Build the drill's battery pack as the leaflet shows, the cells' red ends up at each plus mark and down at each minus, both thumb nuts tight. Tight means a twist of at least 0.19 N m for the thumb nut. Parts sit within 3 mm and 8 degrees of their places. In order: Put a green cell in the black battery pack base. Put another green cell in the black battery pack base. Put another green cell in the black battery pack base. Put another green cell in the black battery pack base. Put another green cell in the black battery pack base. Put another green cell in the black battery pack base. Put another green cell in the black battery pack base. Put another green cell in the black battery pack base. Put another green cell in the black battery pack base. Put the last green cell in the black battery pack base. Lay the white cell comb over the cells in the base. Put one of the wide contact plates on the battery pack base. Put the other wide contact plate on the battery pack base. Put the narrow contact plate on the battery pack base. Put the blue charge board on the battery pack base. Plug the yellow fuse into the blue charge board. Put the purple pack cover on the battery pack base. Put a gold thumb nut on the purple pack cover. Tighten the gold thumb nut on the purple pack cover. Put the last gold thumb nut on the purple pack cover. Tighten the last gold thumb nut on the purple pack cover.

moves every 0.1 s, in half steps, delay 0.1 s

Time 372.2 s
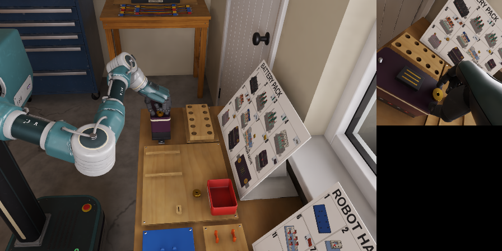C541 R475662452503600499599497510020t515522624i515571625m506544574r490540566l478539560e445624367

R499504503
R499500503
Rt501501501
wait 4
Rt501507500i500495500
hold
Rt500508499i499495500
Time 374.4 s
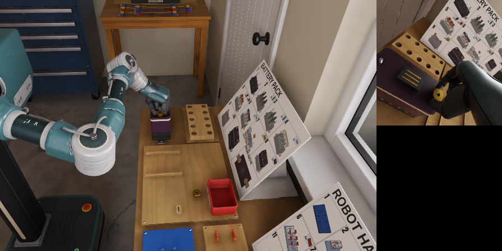C541 R475662452503600500599497510009t515529624i515564625m507544567r491540559l479539554e445624367

Rm500500497r500501498l500501498
R498502501
Rm500500497r500501499
hold
Rm500501498r499501499l500501499
hold
hold
Rr500502499l500501499
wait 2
R500504500
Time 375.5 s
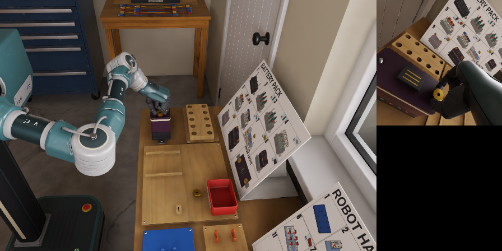C541 R475662452503600500599497510010t515530624i515564625m507545562r490543556l478542551e445624367

hold
R498502501
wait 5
R498504501
hold
hold
R498504501498504501500
R498502501500516500500
R498502501500528500500
R498502501500532500500
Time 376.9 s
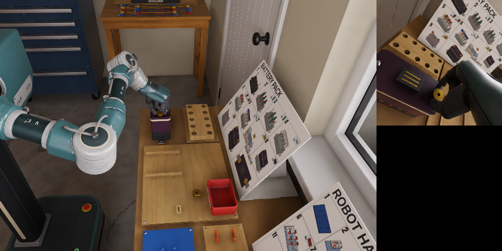C541 R475662453502600499600498500010t514530624i516564625m507545562r490543556l478542551e445625370

R498502501499532498500
R497502499499532498500t505513497
R498504501500532500500
R498502501500532500500
R498502501500532500500t508513497
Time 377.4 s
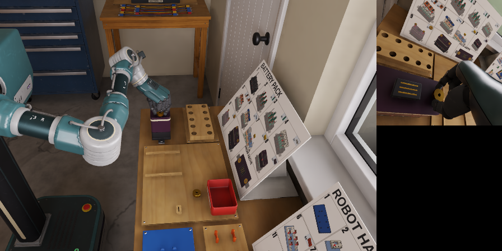C541 R475662453502600499596498471010t511530624i516564625m507545562r490543556l478542551e446627378

R496502501500530500500
R496502501499522498500
R497504503499514498500t509513497
R499502503500512500500
R499502503500512500500t511513497
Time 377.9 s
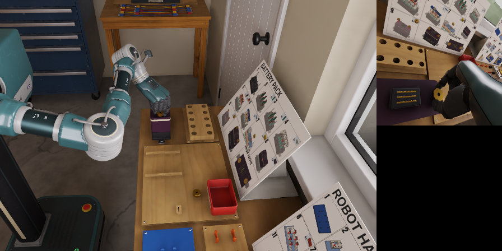C541 R475662453502600499589498455009t510530624i516564625m507545562r490543556l478542551e446629383

R499502503500512500500
R497502503500510500500
R497502503499510498500
R498502501499512498500
R498502501500512500500
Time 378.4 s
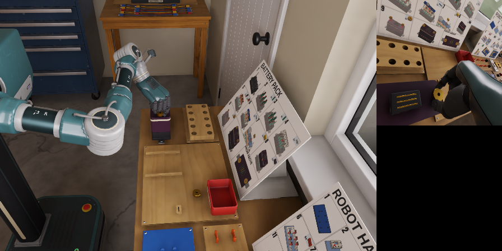C541 R475662453503600499584497447009t510530624i516564625m507545562r490543556l478542551e447624384

R498502501500512500500
R497502503500512500500
R497502503500512500500
R499502503500512500500
R498502501499512498500
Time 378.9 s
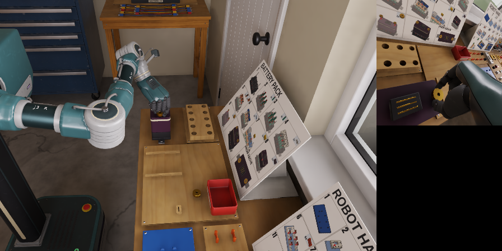C541 R475662452502600499579498439009t510530624i516564625m507545562r490543556l478542551e448620386

R496500501499512498500
R499502503500512500500
R499502503500512500500
R497502503500512500500
R498502501500512500500
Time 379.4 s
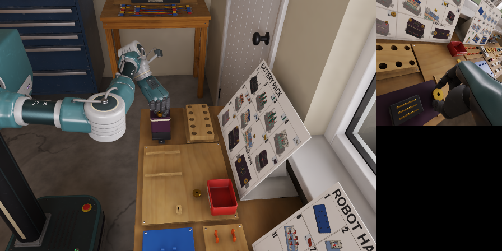C541 R475662452502600499573498431009t510530624i516564625m507545562r490543556l478542551e448616388

R498500501499512498500
R496502501499512498500
R496502501500512500500
R498502501500512500500
R499502503500512500500
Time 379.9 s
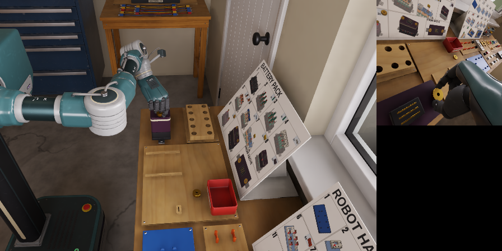C541 R475662452502600499566498425009t509530624i516563625m507545562r490543556l478542551e448613390

R496502501500514500500
R496502501500514500500
R499500503500498500500
hold
hold
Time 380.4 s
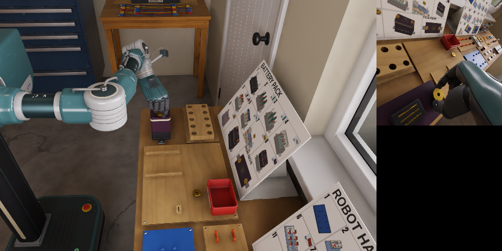C541 R475662452502600499564498423009t509530624i516563625m507545562r490543556l478542551e448610391

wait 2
R498500501500500500500t510511497i500491497
Rt504504499i500497499
Rt500499500i500501500
Rt500499500
Rt501498500i500502500
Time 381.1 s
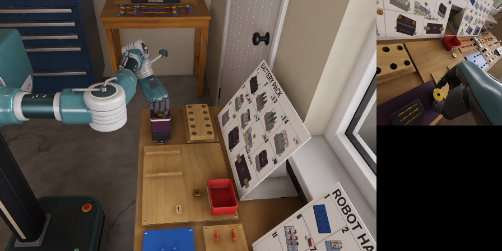C541 R476662452502600500564499423011t508529624i516565625m507545562r490543556l478542551e448610390

Rt501498500i500502500
Rt501497500i500503500
Rt501497500i500503500
Rt501497500i500501500
Rt501497500
Ri500499500
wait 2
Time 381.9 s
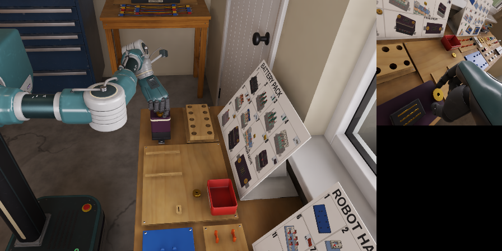C541 R475662452502600500564499423017t510524624i516568625m507545562r490543556l478542551e448610390

Rt500500501
hold
hold
Rt500501500
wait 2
R498500501t499501500
R498498501e501490502
hold
Rt500501499
hold
Rt503499500m500499505r500498504l500498504
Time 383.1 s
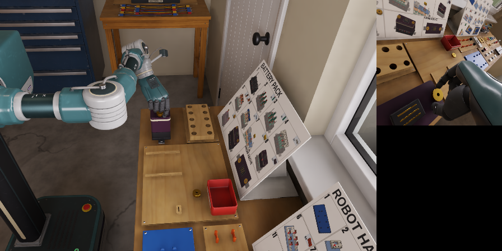C541 R475662452502600500564499423016t509525624i516568625m507545562r490543556l478542551e448609390

Rt504499500i499501500m500498507r500499504l500499503
R498500501500496500500t504499501m500499508r500498507l501498506
R496500501500474500500t503500500m499500506r500500504
R496498501498452501500i499501500m499500505r500500504l500500503
R496498499498440501500t501500500m500500502r500500502l500500502
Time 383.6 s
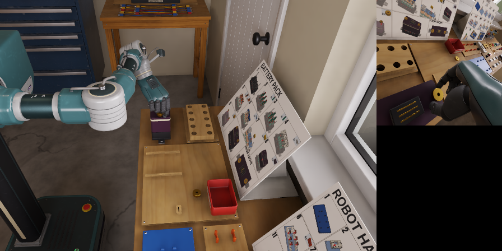C541 R475662452501600499577498436017t514525624i515569625m506544572r490541563l479539557e449608387

R497498499498438501500m500500502r500500502l500500502
R497498499498438501500
R496500501500440500500r500499501
R498500501500440500500r500499501l500500501
R498500501498438501500
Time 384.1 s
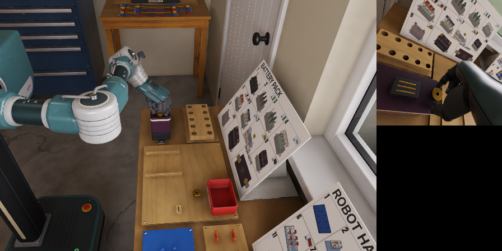C541 R475662452502600499599498489017t514524624i515569625m506543574r490540565l479539559e447606372

R498500501498442501500r500500501
R498498501500466500500
R496498501502488499500
R497500503
hold
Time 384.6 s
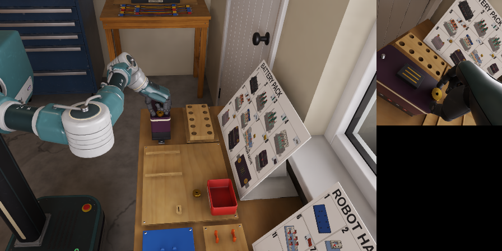C541 R475662452502600499598498517017t514524624i515569625m506543574r490540566l478539560e446606365

R499500503
hold
R497500503
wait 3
Rt501505500i500496500
hold
Ri500496500
Rt500504500i500495500
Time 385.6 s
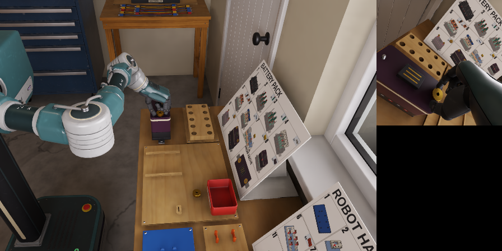C541 R475662452502600499599498517012t515528624i515567625m506543574r490540566l478539560e446606365

Rt500499500
Rt500502499i500497499
R498502501t501507498i501493498m500500498r500500498l501500498
R498504501t501513497i502489496m500500497r500500497
R498504501i502488497l501500497
Rt501512497m500500497r500500497
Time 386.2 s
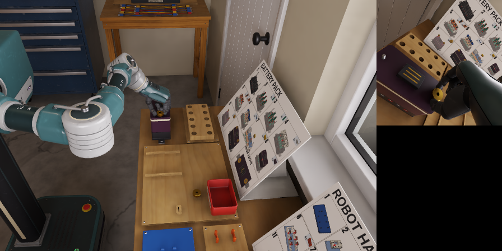C541 R475662452502600499598498517009t515530624i516564625m506544571r490540563l479539557e446606365

Rm500500497r500500497l500500497
Rm500500497
Rm500500497r500500497l500500498
Rm500500497l500501498
hold
Rm500500497r500501497l500501498
hold
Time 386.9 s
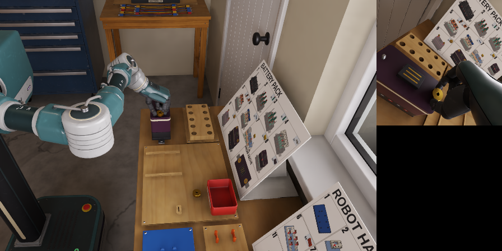C541 R475662452502600499598498517009t515529624i516564625m506544566r490540559l479540553e446606365

hold
Rm500501498r500501499l500501499
hold
hold
Rr499501499
R499502503
hold
hold
R498504501
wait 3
R498502501500506500500
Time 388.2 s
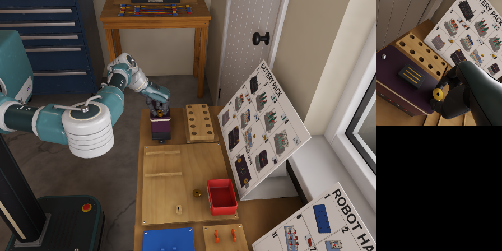C541 R475662452502600499599498517010t515529624i516564625m506545563r490542556l478542551e446606365

R498502501500514500500
R499504503499520498500
R498504501499522498500
R498504501500522500500
R498502501500522500500
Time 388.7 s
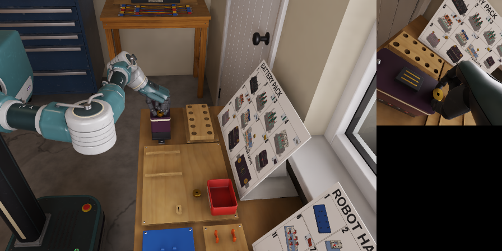C541 R475662452502600499600498503010t512530624i516564625m506545563r490542556l478542551e447607369

R498502501500524500500t506512497
R498504501500524500500
R497504499500522500500
R497502499500520500500
R498502501498514501500
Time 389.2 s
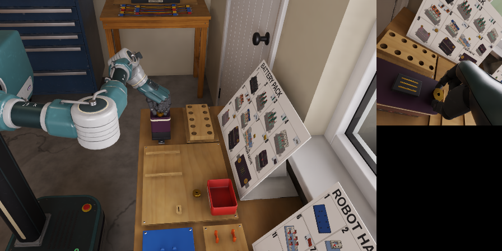C541 R475662452502600500599498485010t511529624i516564625m506545563r490542556l478542551e448608373

R497504499498510501500
R497504499499510498500
R498502501499510498500
R497504499498508501500t506511497
R497504499498508501500
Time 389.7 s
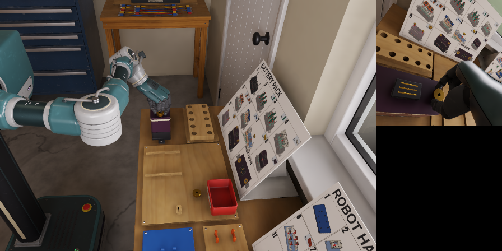C541 R475662453502600499597498475009t513530624i516564625m506545563r490542556l478542551e448609376

R500504500500508500500
R500504500500508500500
R498502501500510500500
R498504501500510500500
R497504499500508500500
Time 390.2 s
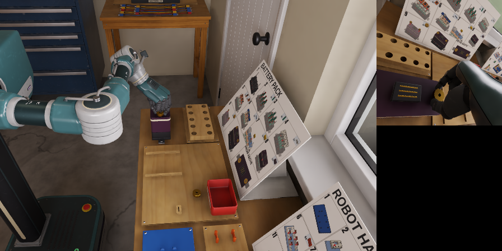C541 R475662453502600499595498469009t514530624i516563625m506545563r490542556l478542551e448609378

R497502499500508500500
R498504501498508501500
R498504501498508501500
R498502501500510500500t507511497
R498502501500510500500
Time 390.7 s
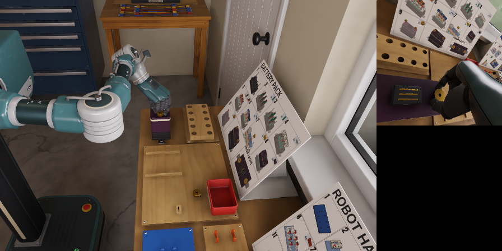C541 R475662453502600499593498462009t514530624i516563625m506545563r490542556l478542551e448610380

R498502501500508500500
R497504499499512498500
R497502499499518498500
R498502501500522500500t500508498i500491497
R498502501501522502500t498506498
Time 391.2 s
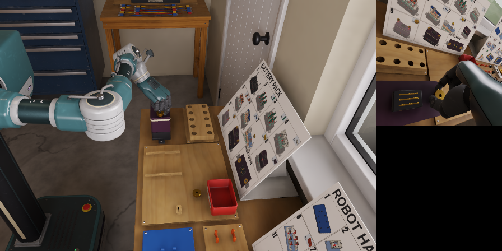C541 R476662454502600499588498452004t521534623i516561625m506545563r490542556l478542551e449611384

R498502501500522500500t497505499
R497502499500522500500
R496504499500522500500
R496504499500522500500t500507498
R497504499498522501500
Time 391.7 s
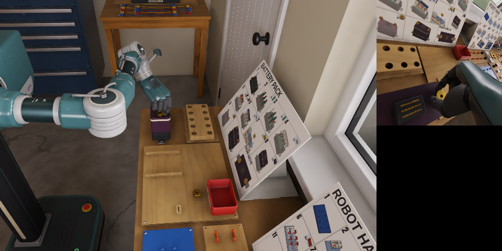C541 R477662454503600500576498435004t517534623i516561624m506545563r490542556l478542551e448613388

R497504499498518501500t501506498
R496504499500510500500
hold
hold
R496504499498504501500
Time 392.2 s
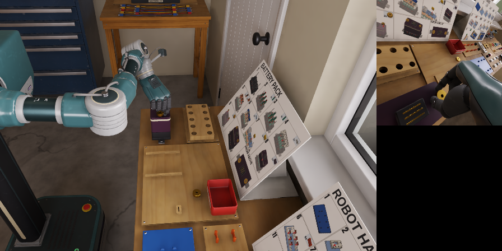C541 R477662454503600500569498428004t517534623i516561624m506545563r490542556l478542551e448614390

R497502499501524502500
R500504500501544502500
R499504503500552500500t498506498i501493498
R499502503500556500500t498505499i501493498
R499502503502558499500
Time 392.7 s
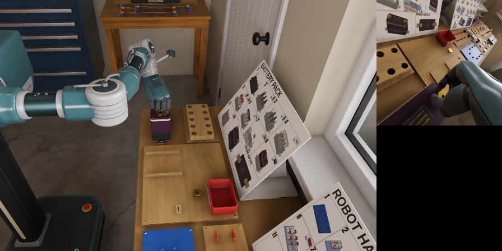C541 R478663454502600500543499410000t517538622i516558623m506545562r490542556l478542551e448607398

R498502501502560499500
R498502501503560501500t500504499i501494499
R500502500503560501500t500503499i500496499
R500502500502560499500t500504499i501495499
R499502503500542500500i500495499r500501500
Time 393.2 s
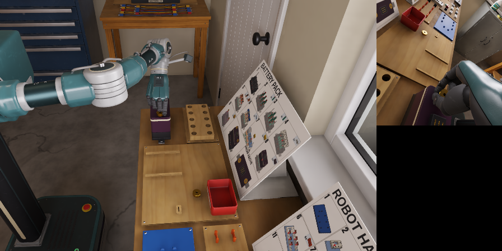C541 R479663453503600500489500401000t516541621i517554623m506545562r490542556l478542551e446602407

R497500503500518500500
R498500501500498500500t500504499
Rt500505499i501494498
Rl500500499
hold
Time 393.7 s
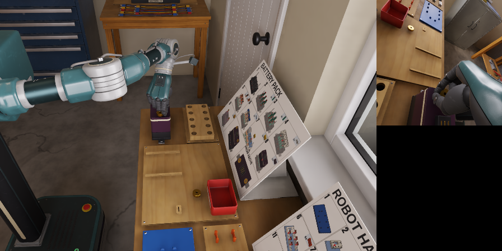C541 R480663453503600500478500402000t516542622i517553623m506545562r490543556l478542551e445601408

Rt500505498i501494498
R498500501
Rt500501499i500498499m500500502r500499501l500499501
Rt500491501i499508501m500499504r500498506l501498505
Rt499484502i498515502m500500507
Rt499484502i498516502m500499506l501499507
Rt499486502i498516502r500500502
Rt500491501i499513501m500500502r500500502l500500504
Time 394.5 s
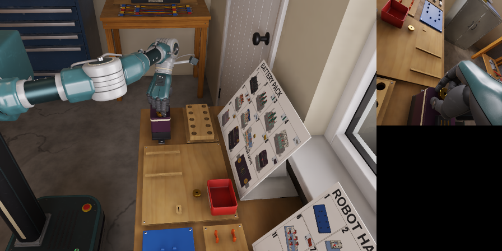C541 R480662453503600500478500402011t515528624i516565625m507544569r490541562l479539557e445601408

Rt500492501i500505500m500500502r500500502
Ri500498500m500500502r500500502
Ri500496500m500500504
Ri500496500r500499501
Rr500499501
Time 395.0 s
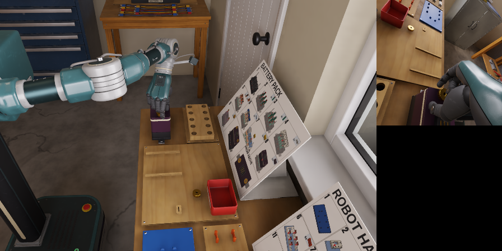C541 R480662453503600500478500402019t515523624i515571625m507543573r490541565l478539560e445601408

hold
Rt500497501r500500501
hold
Rt499497501
Rt499498501
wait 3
R498502501
hold
Rt500498500e498494505
hold
hold
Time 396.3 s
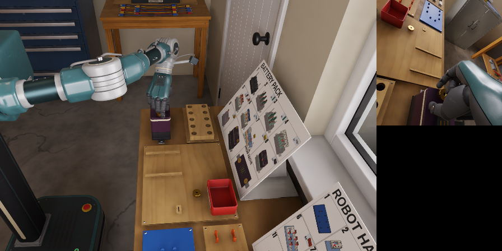C541 R480662453503600500478501402018t515523625i515569625m507544575r490541566l478539560e445600408

R498500501t500499500
hold
R498500501500496500500t499500500
R496500499498478501500
R494500496497458499500
R492502495497446499500
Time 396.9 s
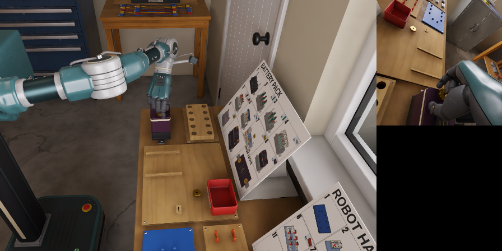C541 R479662453502600500490500401018t515523625i515569625m507544575r490541566l478539560e446598406

R494502494498444501500
R494500496498442501500
R496500495498442501500t499501500
R497500497498440501500
R497500499498440501500
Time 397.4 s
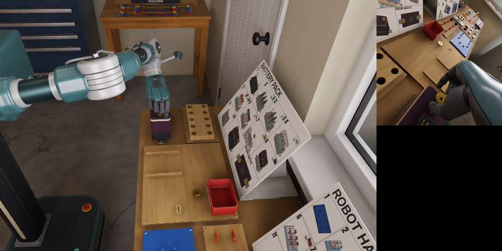C541 R478662452503600500537499407018t515524625i515569625m507544575r490541566l478539560e446594398

R496500499498440501500t498501500
R495500498498452501500
R497500497497476499500t495501500
R500498500
Rt494503499
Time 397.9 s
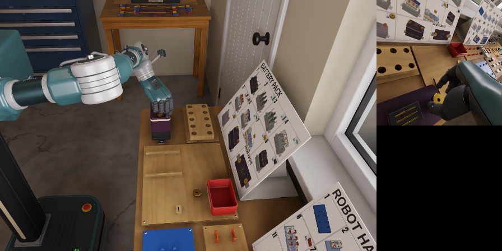C541 R478662452503600499574498433019t518522625i515569625m507544575r490541566l478539560e447591390

R497500497
R496500495t495504499
Rt495504499
Rt495505499
hold
Rt494505499
hold
Rt498503499i500496500
R499500498t499502499
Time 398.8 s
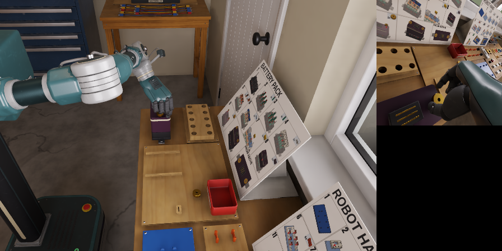C541 R478662452503600499574498433018t516523625i515569625m507544575r490541566l478539560e447591390

Ri500496500
Rt499501500i500496500
Rt498501500i500496500
Rt498501500i500496500
R498500501i500495500
Ri500495500
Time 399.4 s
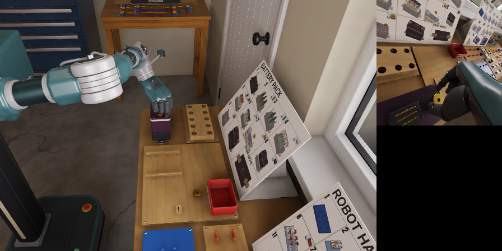C541 R478662452503600499574498433016t517522625i515562625m507544575r490541566l478539560e447591390

Ri500495500
Ri500495500
Ri500495500
Ri501495500
Rt498504499i500497499
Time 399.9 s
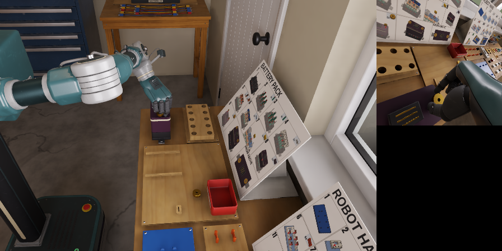C541 R478662452503600499574498433012t517522625i516555626m507544575r490541566l478539560e447591391

Rt499509498i501494497m500500498r500500499l500500499
Rt499514497i502490495m500500497r500500497l501500497
R498502501t499515497i502488495
Rt499515497m500500497r500500497
R500504500i502489496m500500497r500500497l501500498
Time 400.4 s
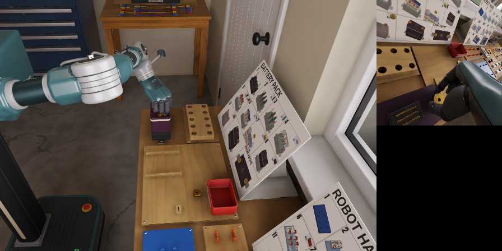C541 R478662452503600499574498433010t517524624i517553625m507544572r490540564l479540558e447591391

Rm500500497l500500498
Rm500500497r500500497l500500498
Rm500500497r500500497l500500498
R498502501500500500500
Rm500500497r500501497l500501498
